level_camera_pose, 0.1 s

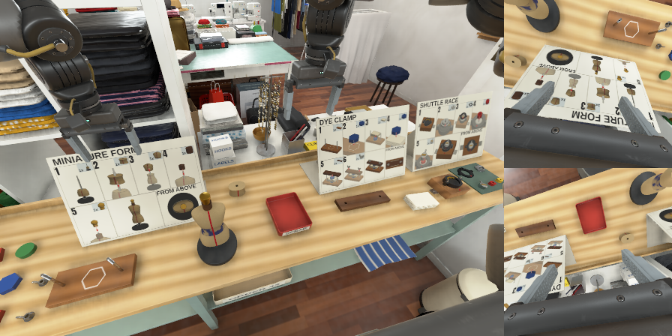R 150 265 483, 0 100 -1, -97 0 -22, 110. L -356 334 398, 0 100 -1, -97 0 -22, 110. Base. Camera 654, 0 70 72, 100 0 0
R537566371500600499403500478110 L411584349500600499403500478110 B500500500

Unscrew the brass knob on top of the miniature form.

R538565369500600500403500478110 L411583347500600500403500478110 B499500500
